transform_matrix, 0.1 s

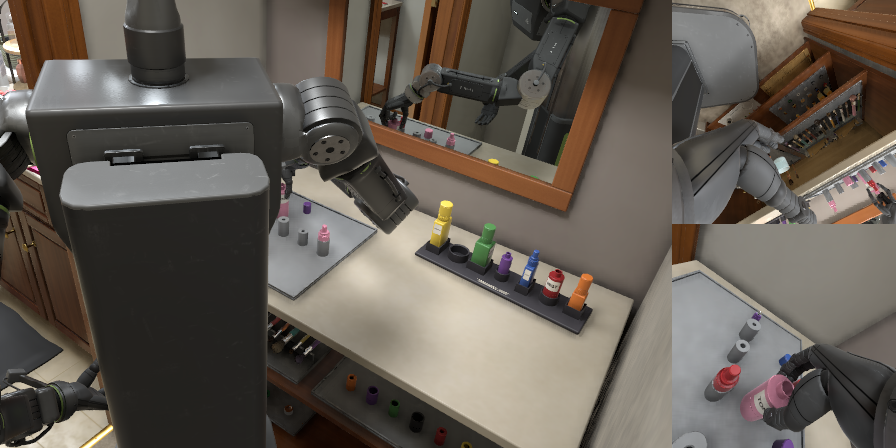R 563 -265 902, 0 0 -100, 93 37 0, 34, tips 13 14 104, 20 60 105, 5 59 105, -8 34 54, -18 33 49. L 147 114 815, 64 -73 22, -5 25 97, 81, tips 13 10 103, 18 -89 104, 3 -90 105, -11 -90 102, -24 -88 86. Base. Camera -620 -2 1621, 78 -28 -56, -28 -96 8
right matrix: -0.369 0.929 0.001 0.563 0.929 0.369 -0.001 -0.265 -0.001 0.000 -1.000 0.902; gripper: 0.034; thumb: 0.013 0.014 0.104; index: 0.020 0.060 0.105; middle: 0.005 0.059 0.105; ring: -0.008 0.034 0.054; little: -0.018 0.033 0.049
left matrix: 0.764 -0.052 0.644 0.147 0.634 0.248 -0.732 0.114 -0.122 0.967 0.222 0.815; gripper: 0.081; thumb: 0.013 0.010 0.103; index: 0.018 -0.089 0.104; middle: 0.003 -0.090 0.105; ring: -0.011 -0.090 0.102; little: -0.024 -0.088 0.086
base: 0.000 0.000 0.000

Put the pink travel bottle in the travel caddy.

right matrix: -0.369 0.929 0.001 0.560 0.929 0.369 -0.001 -0.268 -0.001 0.000 -1.000 0.913; gripper: 0.019; thumb: 0.014 0.028 0.102; index: 0.019 0.054 0.104; middle: 0.005 0.052 0.103; ring: -0.008 0.034 0.052; little: -0.017 0.033 0.047
left matrix: 0.764 -0.051 0.644 0.147 0.634 0.249 -0.732 0.115 -0.123 0.967 0.222 0.815
base: 0.000 0.000 0.001
